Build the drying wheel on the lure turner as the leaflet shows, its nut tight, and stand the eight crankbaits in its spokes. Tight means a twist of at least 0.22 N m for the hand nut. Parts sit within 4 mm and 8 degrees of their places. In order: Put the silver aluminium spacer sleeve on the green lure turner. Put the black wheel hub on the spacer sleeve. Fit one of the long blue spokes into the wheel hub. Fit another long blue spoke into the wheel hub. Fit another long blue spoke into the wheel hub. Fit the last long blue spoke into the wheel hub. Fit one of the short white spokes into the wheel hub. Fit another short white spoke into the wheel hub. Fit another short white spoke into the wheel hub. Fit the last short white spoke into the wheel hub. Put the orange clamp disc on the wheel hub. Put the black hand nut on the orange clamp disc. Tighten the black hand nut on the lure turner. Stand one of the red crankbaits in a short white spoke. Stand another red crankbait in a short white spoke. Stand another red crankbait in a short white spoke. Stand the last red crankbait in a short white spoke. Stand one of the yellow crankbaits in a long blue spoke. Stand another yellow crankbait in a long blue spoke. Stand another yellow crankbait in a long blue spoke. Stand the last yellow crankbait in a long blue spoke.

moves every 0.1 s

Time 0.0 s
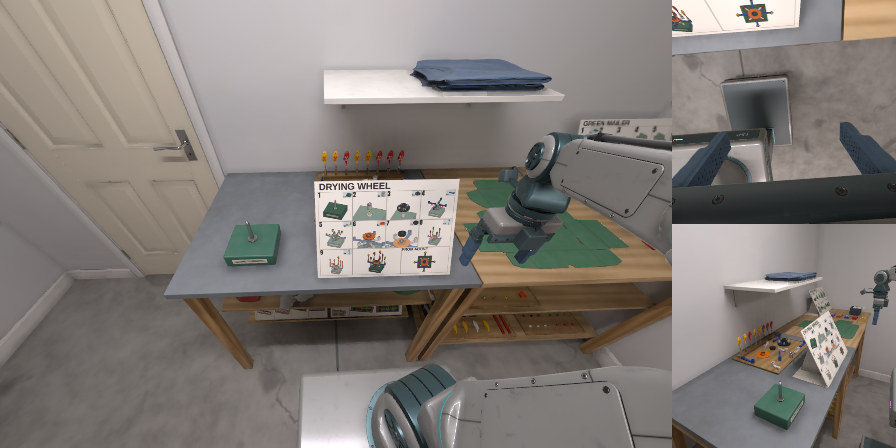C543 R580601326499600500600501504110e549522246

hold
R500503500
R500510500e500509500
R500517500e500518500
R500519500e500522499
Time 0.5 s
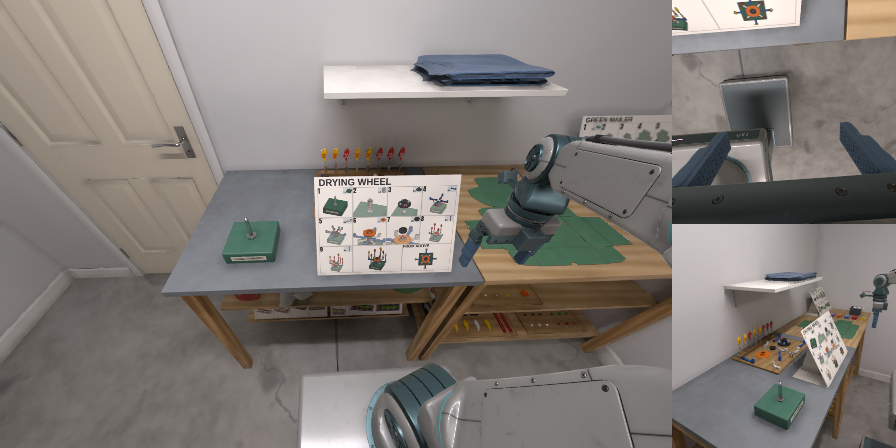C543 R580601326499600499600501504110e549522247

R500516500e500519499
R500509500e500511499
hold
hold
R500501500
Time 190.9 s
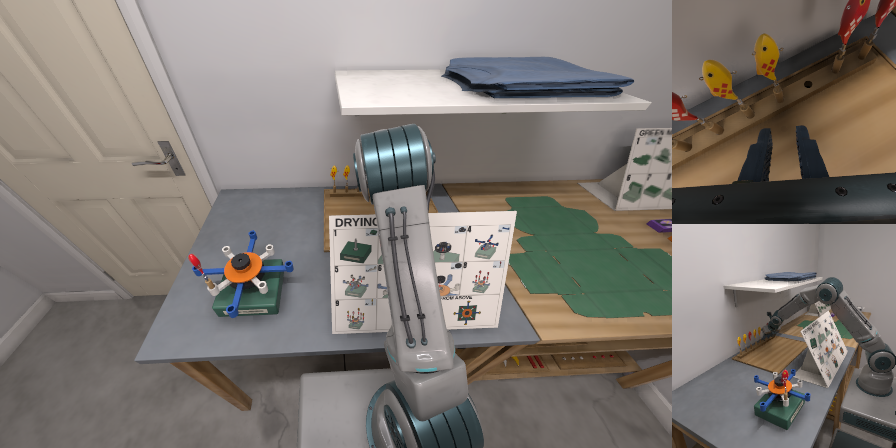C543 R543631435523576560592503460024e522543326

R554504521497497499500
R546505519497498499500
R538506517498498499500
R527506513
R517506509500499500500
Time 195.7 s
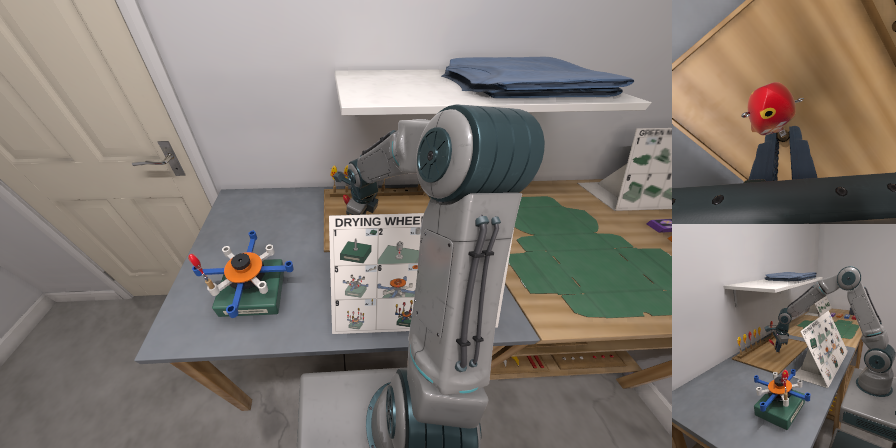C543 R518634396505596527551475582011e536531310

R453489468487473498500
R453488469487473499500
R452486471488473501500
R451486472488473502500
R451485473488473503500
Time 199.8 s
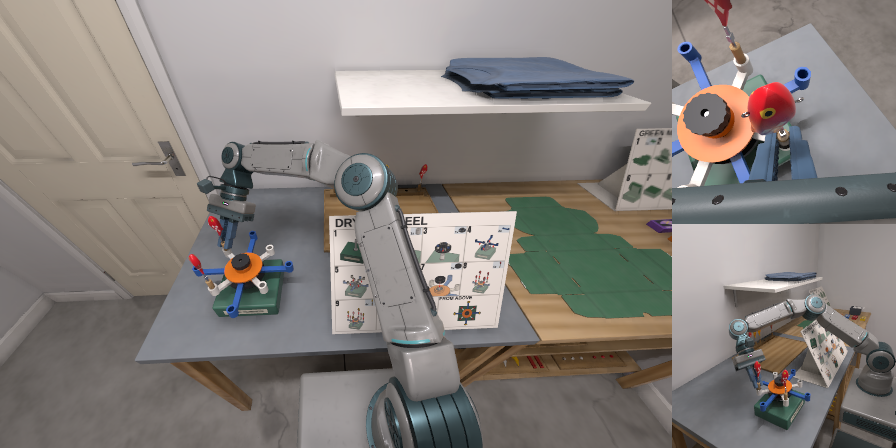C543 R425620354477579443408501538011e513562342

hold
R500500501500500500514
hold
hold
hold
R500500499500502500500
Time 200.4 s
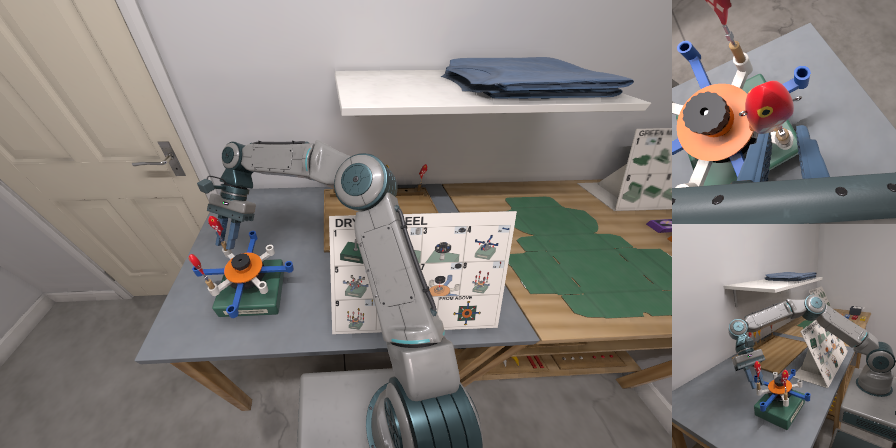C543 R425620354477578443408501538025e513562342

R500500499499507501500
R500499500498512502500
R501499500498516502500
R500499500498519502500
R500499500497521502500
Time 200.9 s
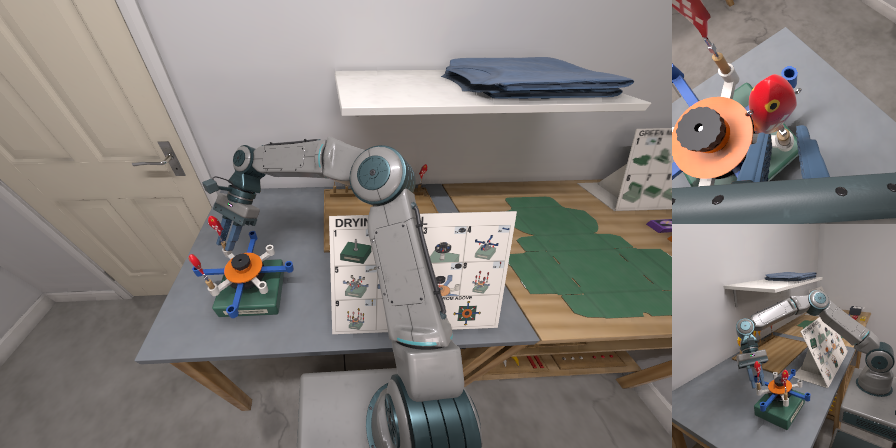C543 R425620353462576448419500559025e521557340

R500498501497523503500
R500499501498524502500
R500499500499523501500
R500499500500523501500
R500499500500522501500
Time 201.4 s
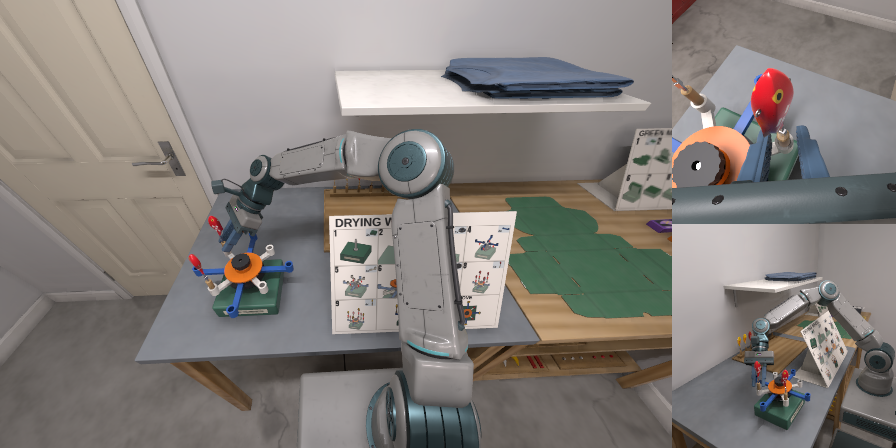C543 R425619354441573467451500587025e532546331

R500499500500520500500
R500499500500517500500
R500499500500515500500
R500499500500510500500
R500500500500504500500
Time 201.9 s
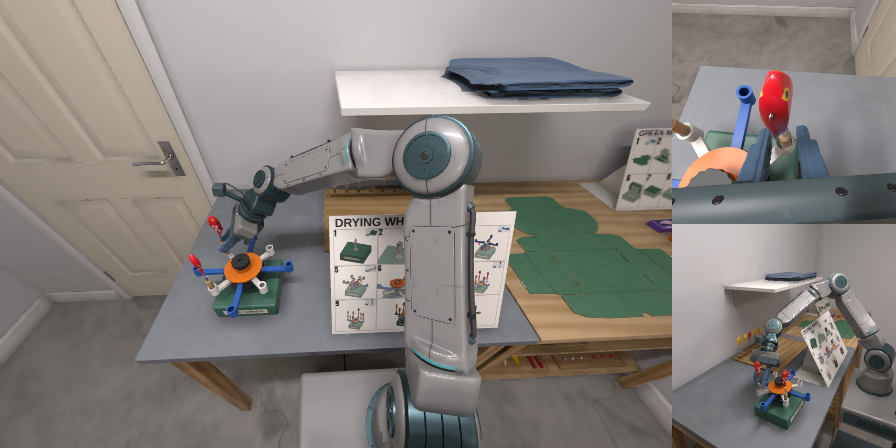C543 R425619354433573485478500598025e533539322

R500501500500501500500
hold
hold
hold
R500500501
R499501501500500500482
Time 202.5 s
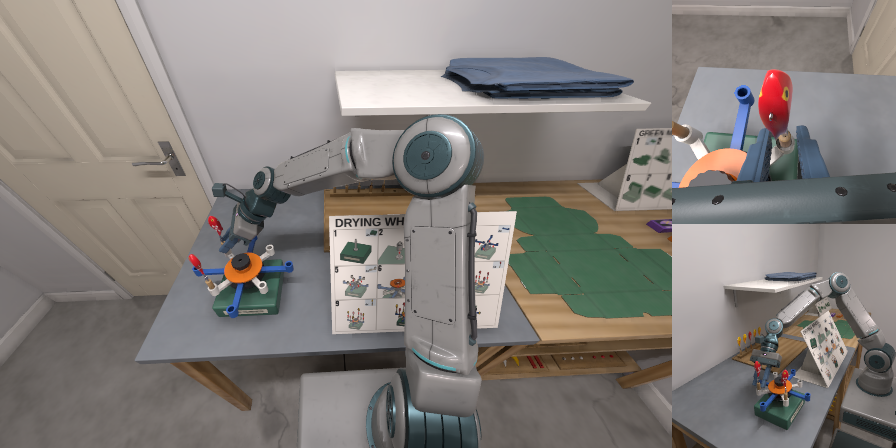C543 R425619354433573487480500598025e533538322

hold
hold
hold
R500500500500499500500
R500500500500495500500
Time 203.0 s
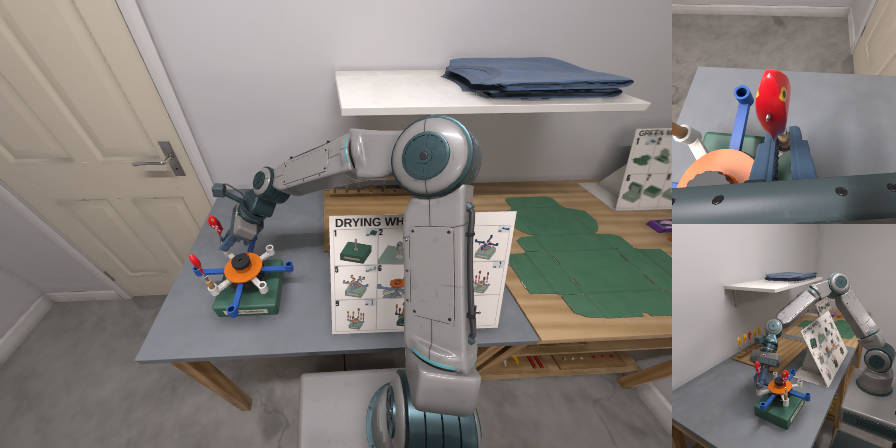C543 R425620354433573486479500598011e533539323

R500500500500489500500
R500500500500484500500
R501500500500481500500
R501500500500479500500
R500500500500478500500
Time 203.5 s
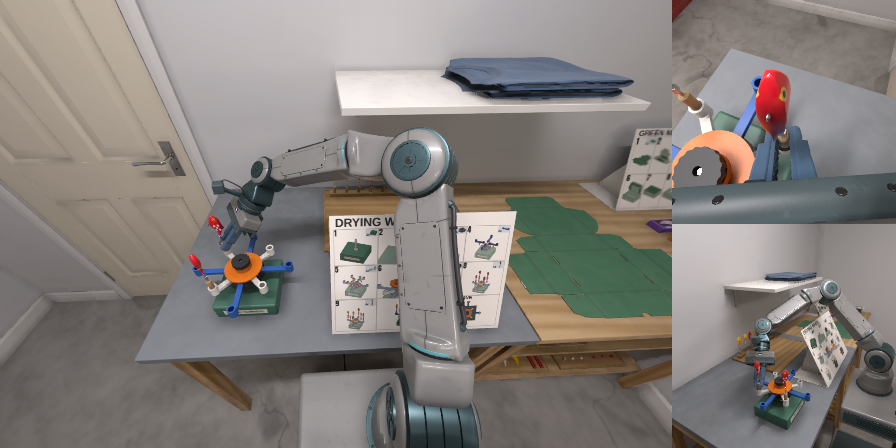C543 R425619353442573464448501586011e532547332

R500500500500477500500
R501500500501477500500
R500500500501478500500
R500500500500480500500
R500500500500483500500
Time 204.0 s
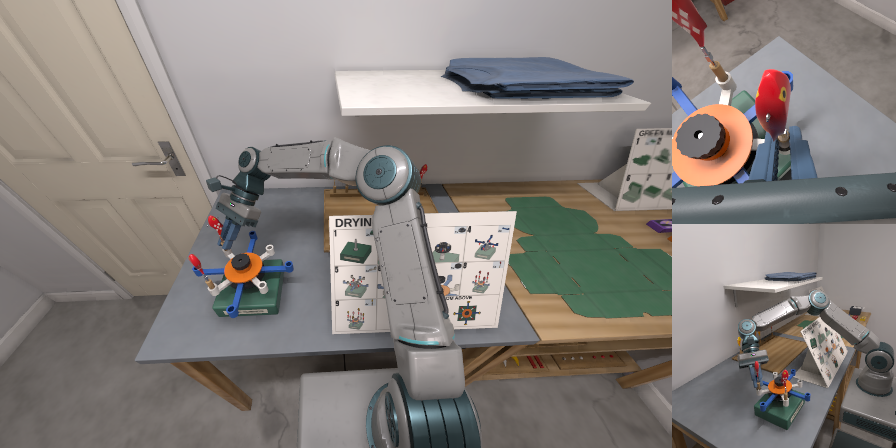C543 R425619353461573444419501558011e523558341

R500500500500487500500
R500500500501493500500
hold
R500500500500500501500
hold
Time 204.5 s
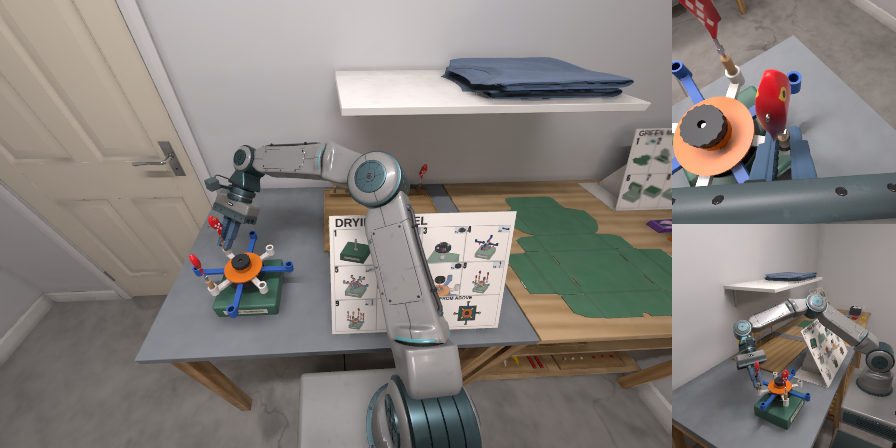C543 R425619353466573441413500550011e519562343

R500500501500500500500
hold
R500500501500500500514
R500500500500500500510
hold
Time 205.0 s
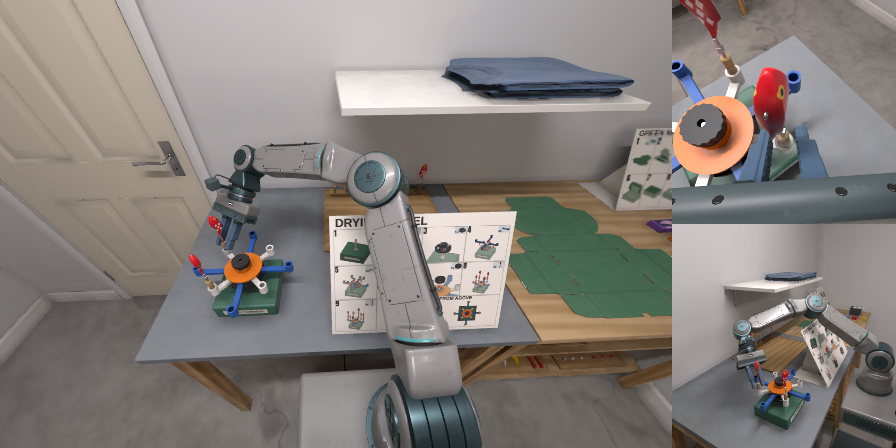C543 R425619353466573440413500550023e519562343

hold
R500499501
R503495505
R506490510
R509484515
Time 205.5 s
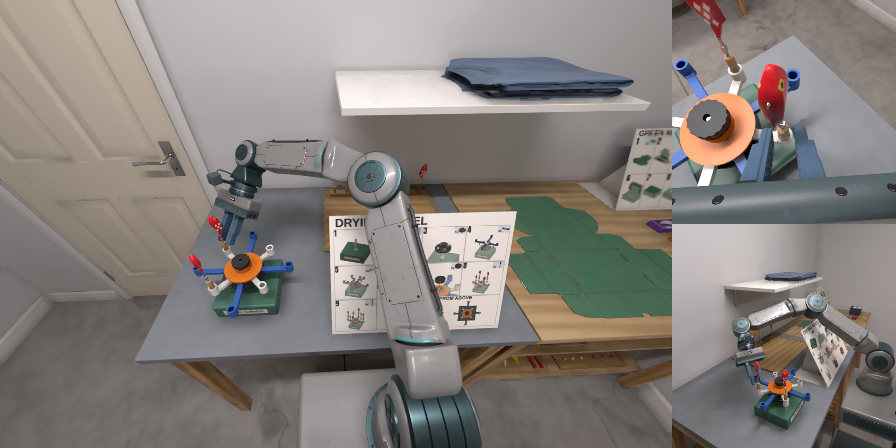C543 R427616356466573441413500550021e519562343

R510483517501501499500
R506488513502504496500
R502494508503507492500
R500500505504511488500
R502504505506516484500
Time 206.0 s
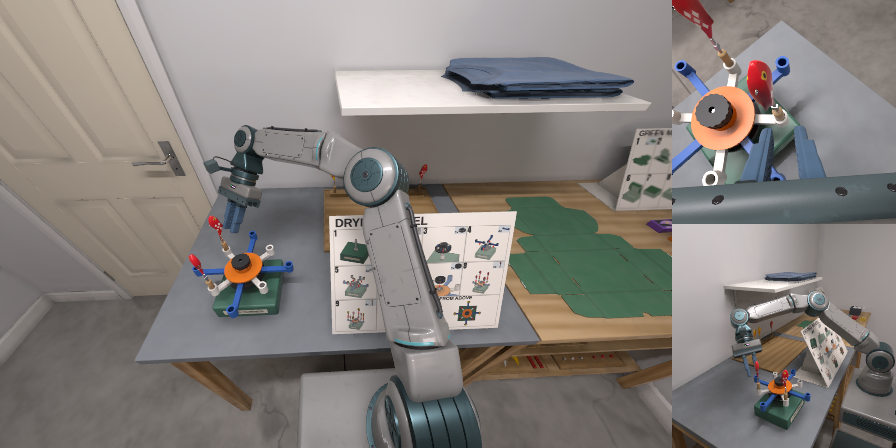C543 R429613362470580449422509561021e518559340

R506506506507520482500
R509506508509522483500
R513507511510523484500
R517506513510524485500
R521506516510525486500
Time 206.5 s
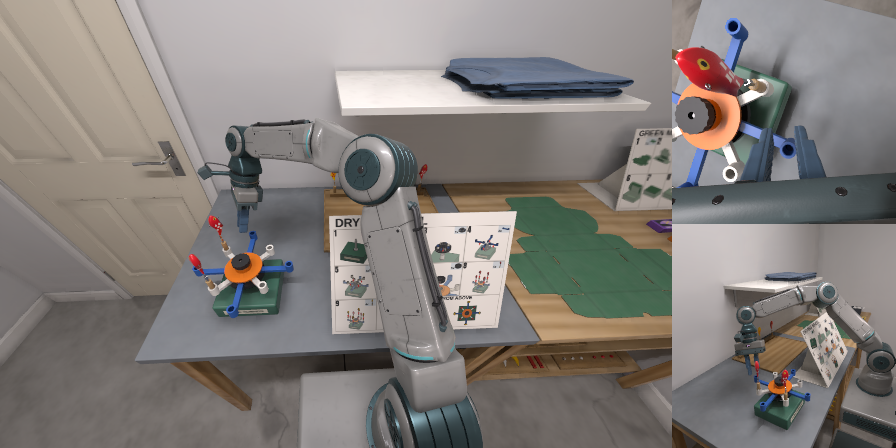C543 R436616368480595475459516590021e515547330

R524506519510525488500
R526505521511526490500
R529505523512527492500
R532504524512527494500
R534504525512527495503
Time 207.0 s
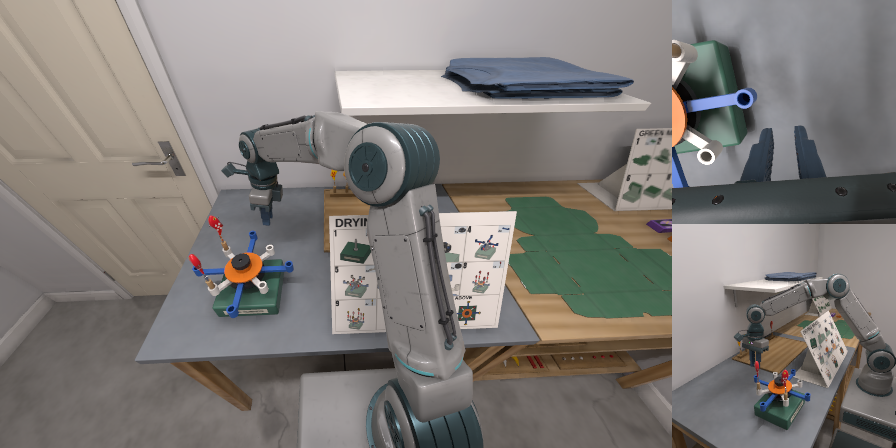C543 R451619380490599502509499600021e517538319

R535504528512527497500
R537504529513527498500
R540504531513527500500
R540504532513527502500
R542504534513527504500
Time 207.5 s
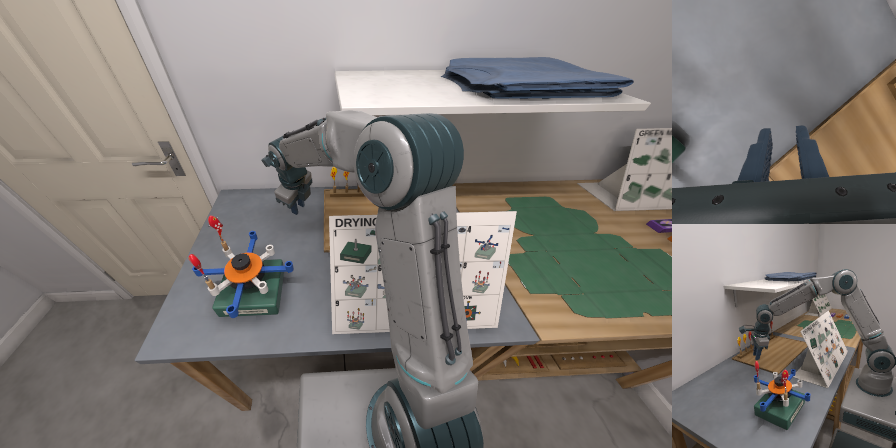C543 R472622396498596528557477579024e519533312

R543505535513527505500
R544505536513526507500
R544505538513525508500
R545506540513525510500
R546507541514525511500
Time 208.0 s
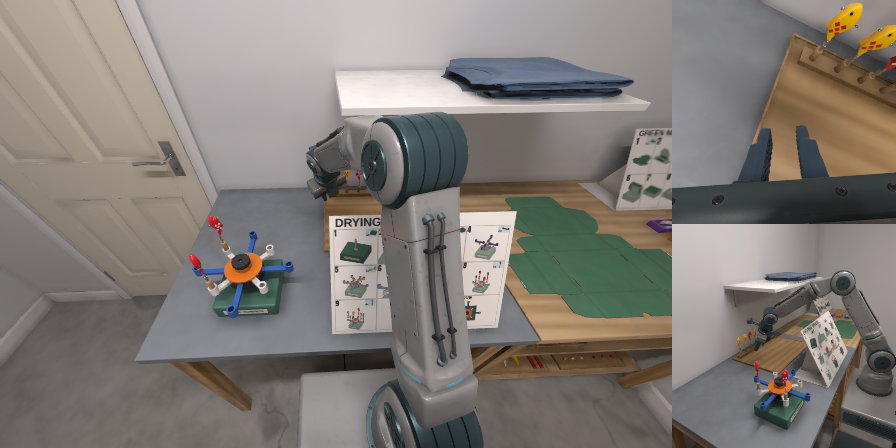C543 R496625416504587550590475537024e521533313

R546509542514524513500
R545510544513523514500
R543512544511521513500
R537514541510517512500
R528515535508513510500
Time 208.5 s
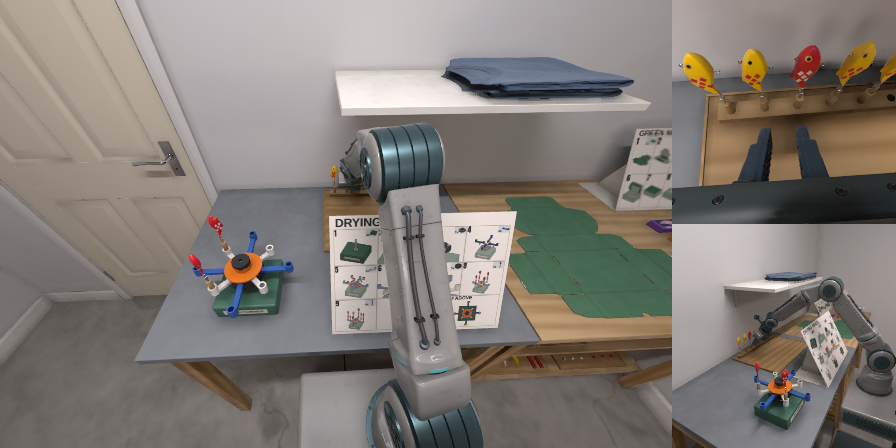C543 R519631438507576565600494496024e521541324

R520515528506509507500
R511513520503505504500
R505510513501502502500
R502505507
hold
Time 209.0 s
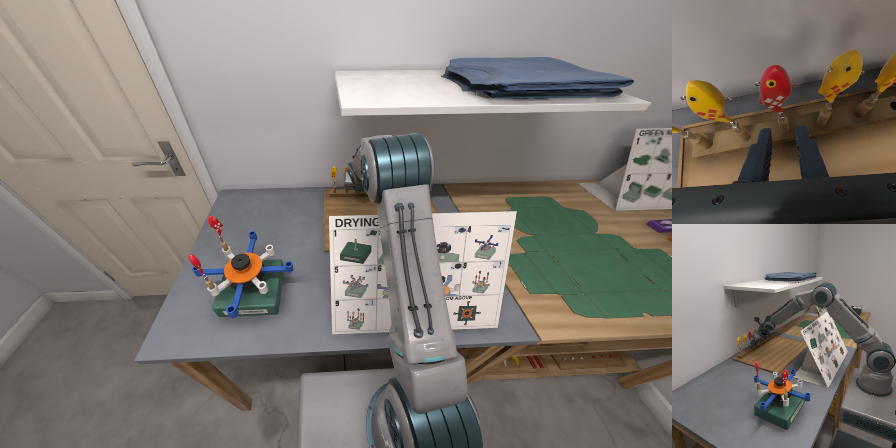C543 R523636446507574567599500489024e522548332

hold
R500500499
R500501500
R500504503
R501509507
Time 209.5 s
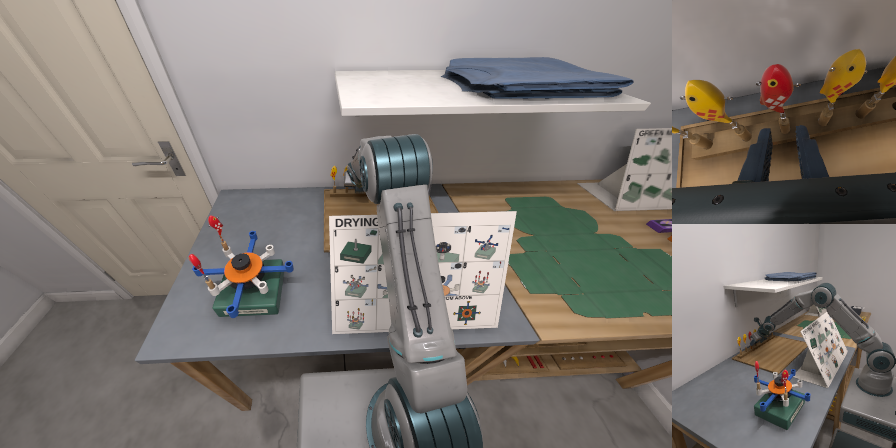C543 R523637447507573567599500489024e522548332

R502513511
R502514512
R501511510
R501507507
R500503503
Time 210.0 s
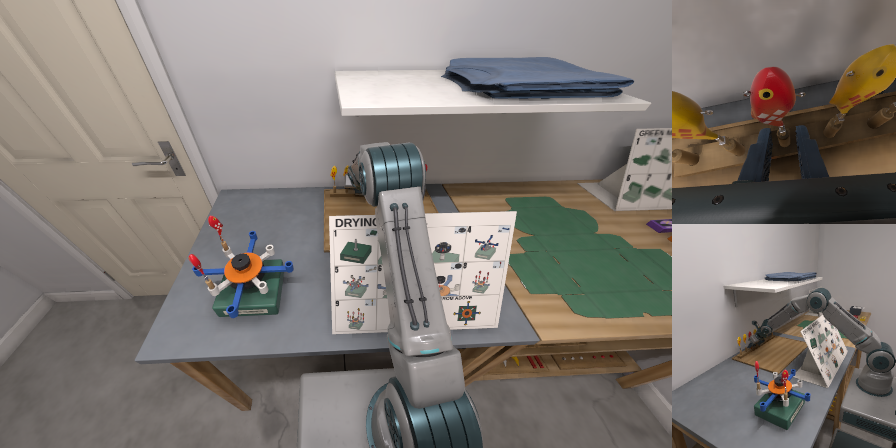C543 R524643452507574567599500489024e523554338

R500501501
R500500500501500500483
hold
hold
hold
R500499499
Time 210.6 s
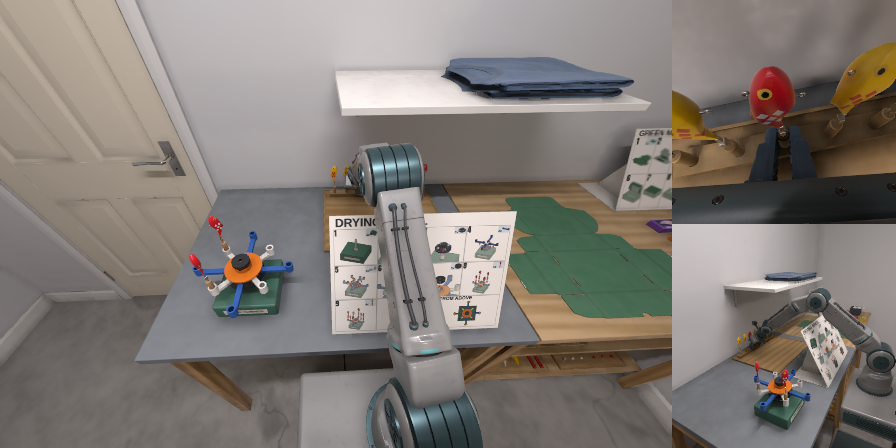C543 R524643452507573568599500489011e522554338

R500495499
R500489500
R501484500
R501482500
R500488500
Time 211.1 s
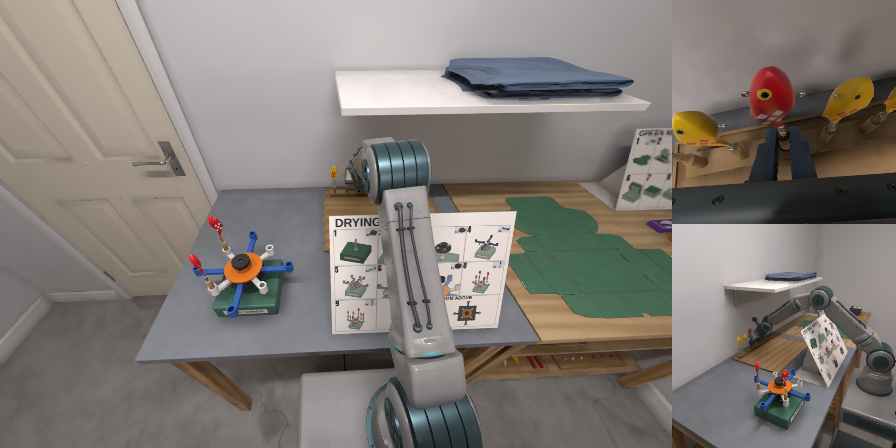C543 R524637452507573568599500489011e524552336

hold
hold
hold
R500497495499498500500
R501495488497496499500
R501497476494492498500
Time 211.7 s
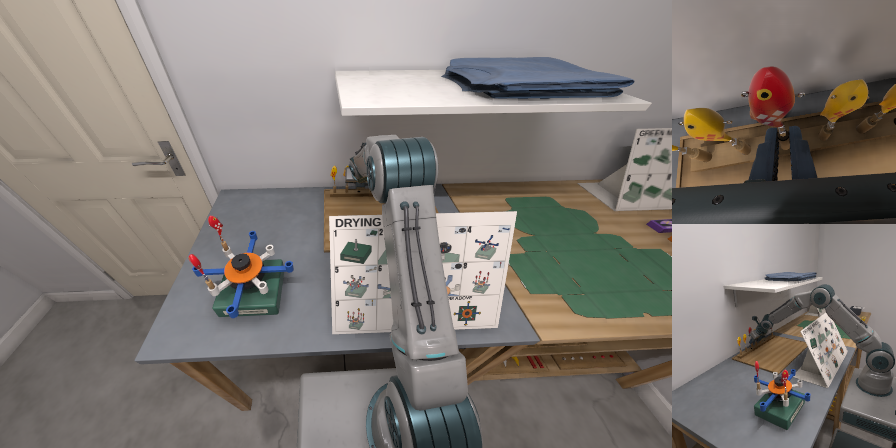C543 R524635450506574567600499492011e526549334

R500503466492487496500
R497506456490482495500
R494508450489479495500
R490507448488477495500
R487506449488475495500
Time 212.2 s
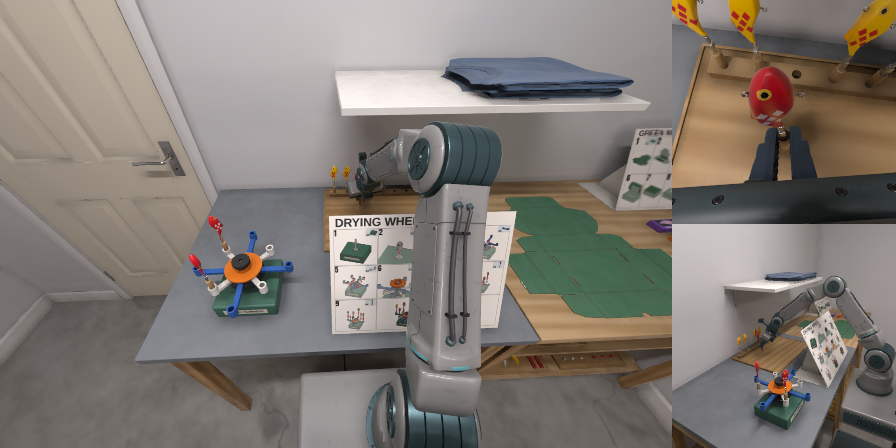C543 R522638430495584555597492521011e541540324

R485503451489474496500e533493484
R483501453490474497500e530495486
R481499454490474498500
R478497456491473499500
R476494458492473500500
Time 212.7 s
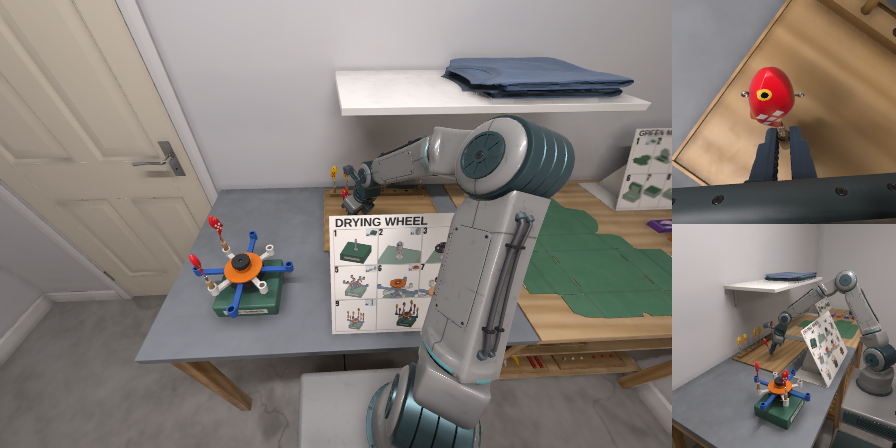C543 R512638402478593530572495569011e554537316

R475492459493473501500
R473490461493473502500
R471488463493472503500
R469486465494472505500
R468485466495473506500
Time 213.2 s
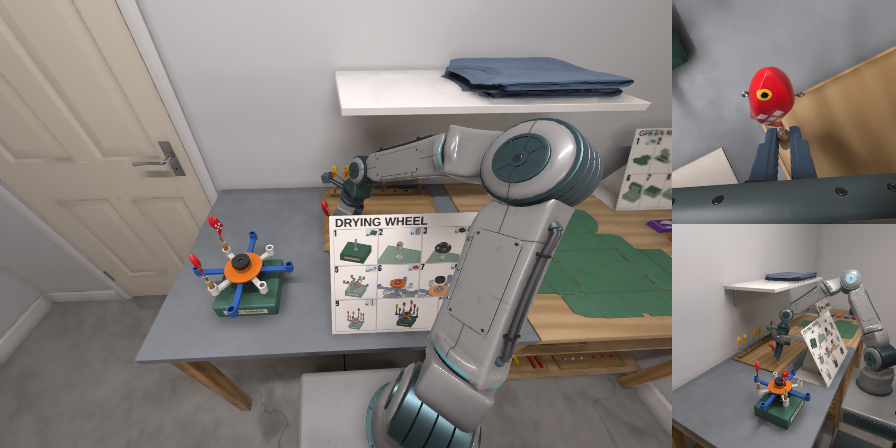C543 R497632381466594504530506595011e561537314

R467483467496473507500
R465481469497473508500
R464479472497474510500
R463478473497475511500
R462477476498475512500e504520523
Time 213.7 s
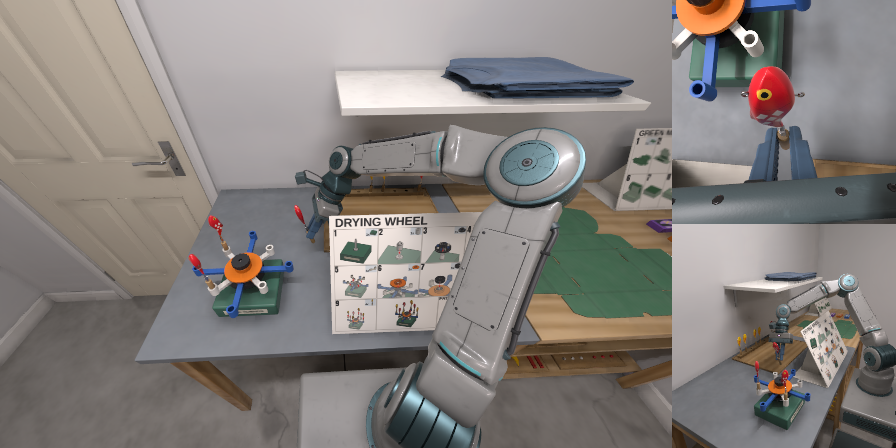C543 R478622365455587480480512597011e565543320

R461477477499476512500e500522526
R462478481499478512500e495521526
R464481484499480512500
R470486488500484511500
R476492492500488509500
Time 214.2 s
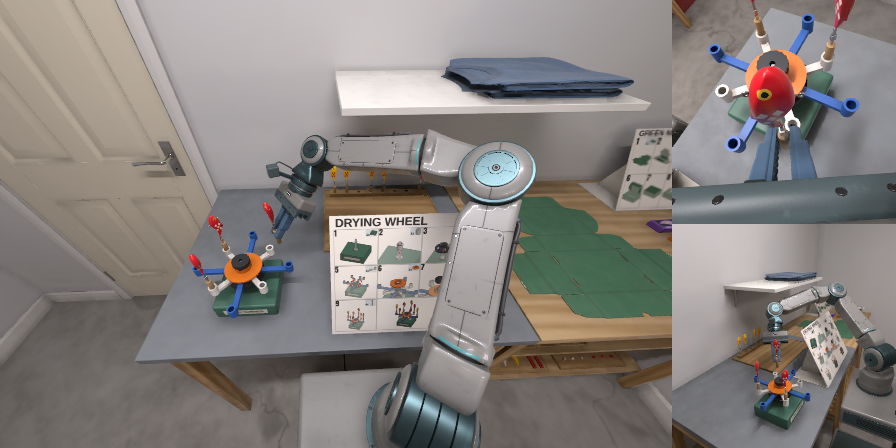C543 R459611356450577460442504581011e562554332

R484499495500493507500
R490505498500496504500
R496505499
hold
hold
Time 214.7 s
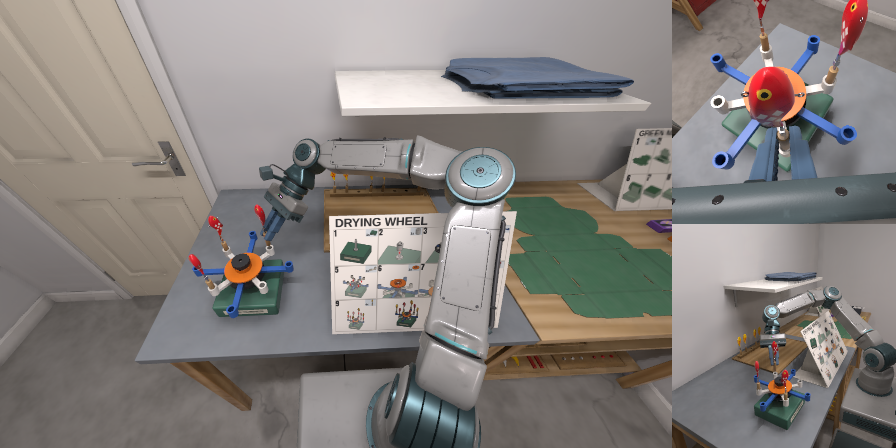C543 R454612354448573456436500577011e560558337

hold
R500502500
R500505499
R500506499
R500505500
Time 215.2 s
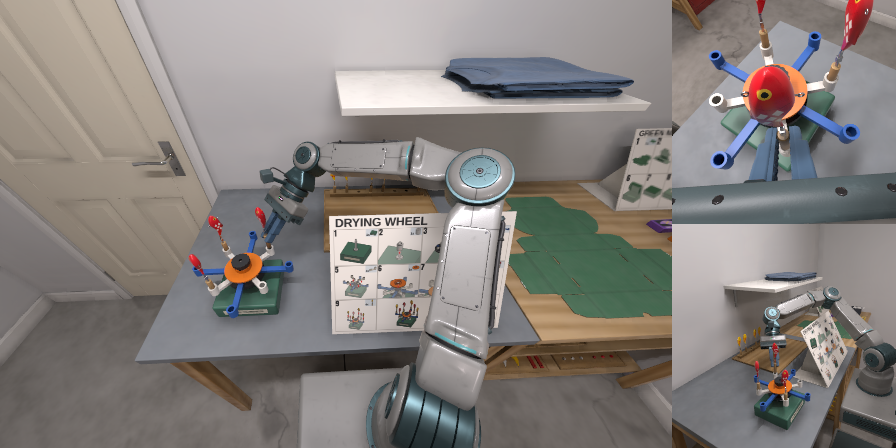C543 R454614354448573456436500577011e560558337

R500505500
R500505500
R500506500
R500507500
R500508500
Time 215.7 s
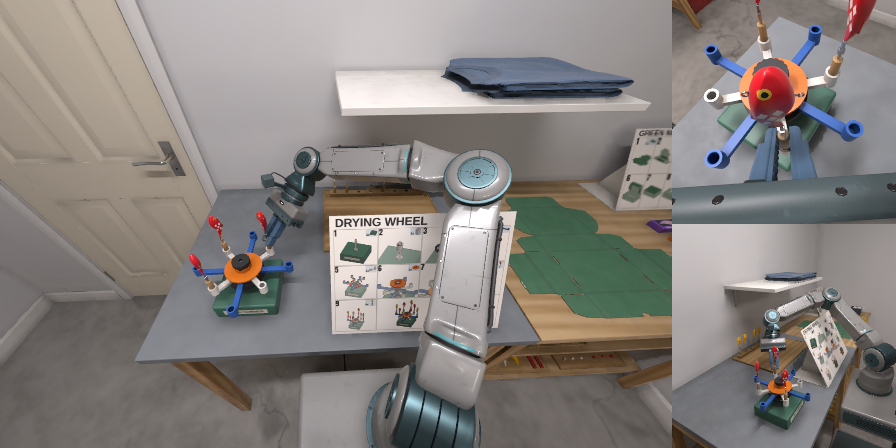C543 R454617354448573456436500577011e561559338

R500508500
R500506500
R500504500
R500502500
R500501500
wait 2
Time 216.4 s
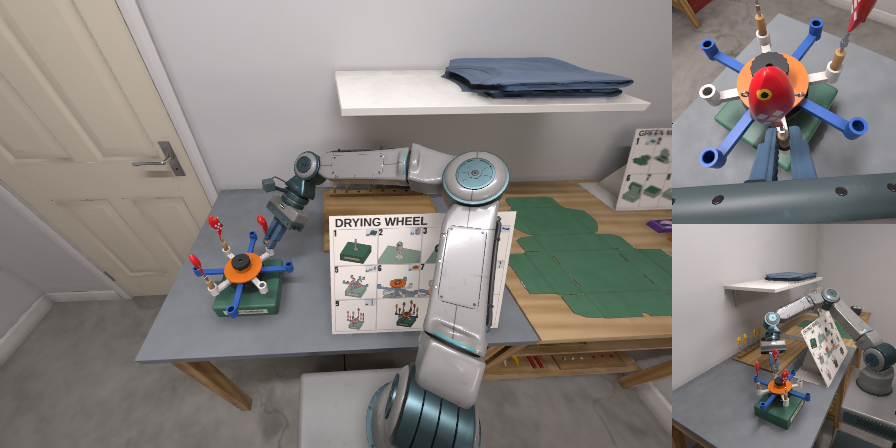C543 R454620354448573456436500577011e561561339

R500501500500500499514
R500501500500500499511
hold
hold
R503497502
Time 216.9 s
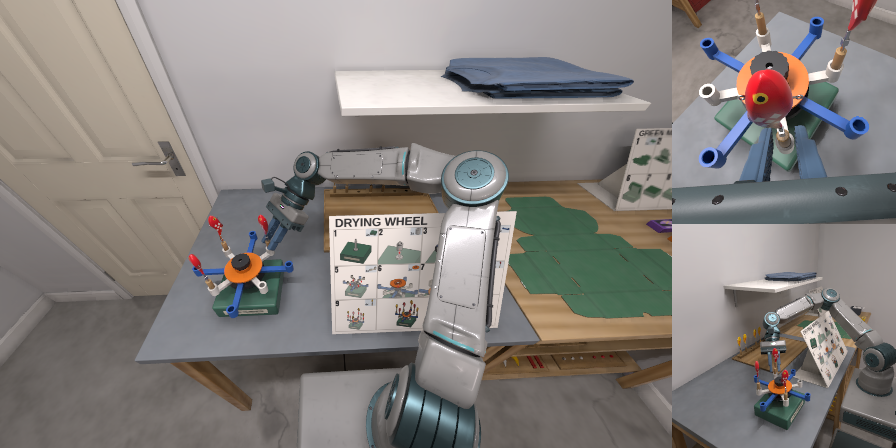C543 R454620354448574456436501577022e560560339

R507492506
R511487509
R514484511
R517487513499502498500
R521495512499505495500
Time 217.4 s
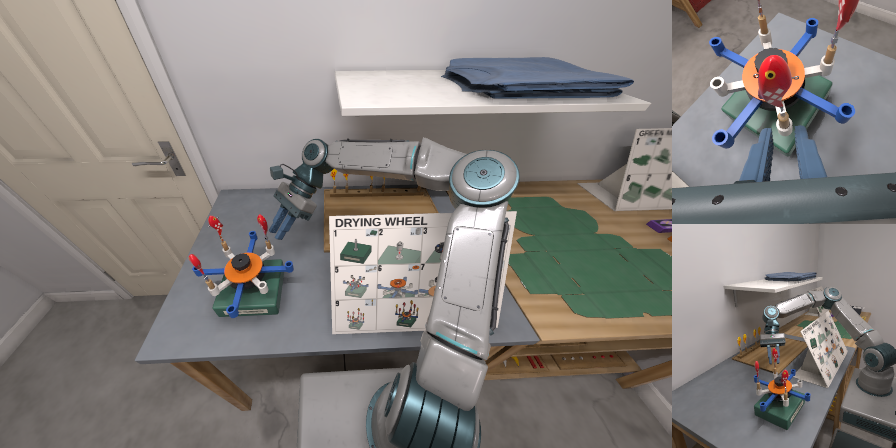C543 R459614359448574457436501577022e563559337

R525504512499510491500
R531512513499514487500
R536516515498518484500
R539519517499521482500
R540520518500523481500
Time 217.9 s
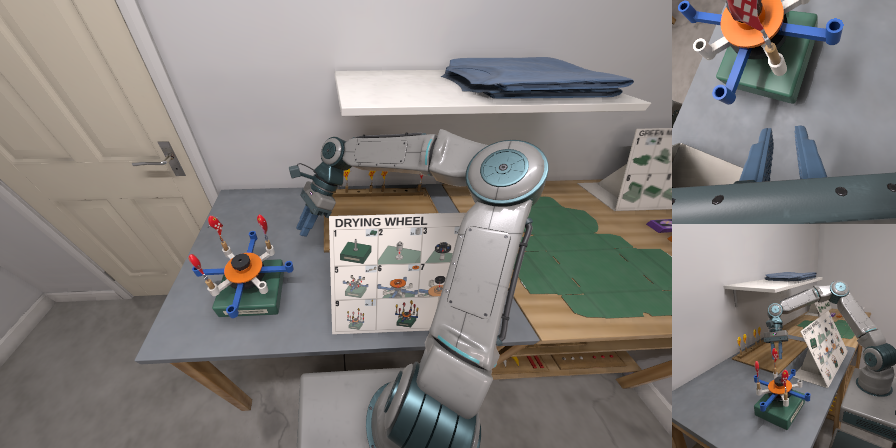C543 R475619366456583466459515590022e565550327

R540519520501524482500
R539518520502525483506
R539517521503525484500
R539515521503526485497
R538514522504526486500
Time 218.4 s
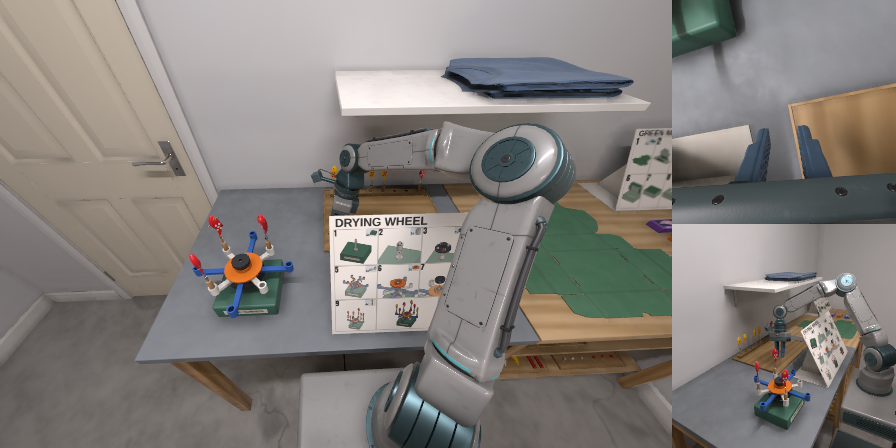C543 R498630378475596487515517597025e560540319

R538513523506526487500e491491491
R538512524507527488500
R539511525507527490500
R538509525508527490500
R537508526510527491500
